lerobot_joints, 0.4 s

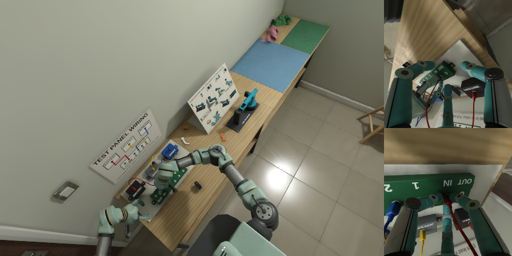R joints 74 26 -78 90 -130 88 152, 567 -41 879, 16 32 -93, 40 84 36, 15, tips 0 -21 147, 12 5 150, -12 5 150. L joints 84 35 -80 90 -109 99 98, 526 110 953, -9 -36 -93, 24 90 -37, 60, tips 0 38 147, 33 -19 147, -33 -19 147. Torso joints 352. Base. Camera 122 7 2069, 40 -35 -85, -76 -64 -10
{"right_j1.pos": 73.5, "right_j2.pos": 25.9, "right_j3.pos": -77.6, "right_j4.pos": 90.3, "right_j5.pos": -129.8, "right_j6.pos": 87.6, "right_j7.pos": 151.5, "right_grip.pos": 11, "right_thumb_x.pos": 0.0, "right_thumb_y.pos": -21.0, "right_thumb_z.pos": 147.0, "right_index_x.pos": 12.2, "right_index_y.pos": 4.9, "right_index_z.pos": 150.1, "right_middle_x.pos": -12.1, "right_middle_y.pos": 4.7, "right_middle_z.pos": 149.8, "left_j1.pos": 83.6, "left_j2.pos": 34.8, "left_j3.pos": -79.8, "left_j4.pos": 89.5, "left_j5.pos": -108.9, "left_j6.pos": 98.9, "left_j7.pos": 98.5, "left_grip.pos": 42, "left_thumb_x.pos": 0.0, "left_thumb_y.pos": 37.8, "left_thumb_z.pos": 146.9, "left_index_x.pos": 33.0, "left_index_y.pos": -19.1, "left_index_z.pos": 147.0, "left_middle_x.pos": -32.9, "left_middle_y.pos": -18.9, "left_middle_z.pos": 146.8, "t1.pos": 352.0, "forward.pos": 0.0, "left.pos": 0.0, "turn_left.pos": 0.0}

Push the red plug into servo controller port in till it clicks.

{"right_j1.pos": 74.0, "right_j2.pos": 26.0, "right_j3.pos": -77.6, "right_j4.pos": 90.8, "right_j5.pos": -129.8, "right_j6.pos": 88.3, "right_j7.pos": 151.8, "right_grip.pos": 0, "right_thumb_x.pos": 0.0, "right_thumb_y.pos": -21.0, "right_thumb_z.pos": 147.0, "right_index_x.pos": 1.1, "right_index_y.pos": 1.4, "right_index_z.pos": 145.8, "right_middle_x.pos": -0.1, "right_middle_y.pos": 1.7, "right_middle_z.pos": 144.8, "left_j1.pos": 83.7, "left_j2.pos": 34.9, "left_j3.pos": -79.8, "left_j4.pos": 89.8, "left_j5.pos": -108.9, "left_j6.pos": 98.9, "left_j7.pos": 98.6, "left_grip.pos": 42, "left_thumb_x.pos": 0.0, "left_thumb_y.pos": 37.6, "left_thumb_z.pos": 146.9, "left_index_x.pos": 33.5, "left_index_y.pos": -19.0, "left_index_z.pos": 146.9, "left_middle_x.pos": -33.3, "left_middle_y.pos": -19.3, "left_middle_z.pos": 146.7, "t1.pos": 352.0, "forward.pos": 0.0, "left.pos": 0.1, "turn_left.pos": 0.0}
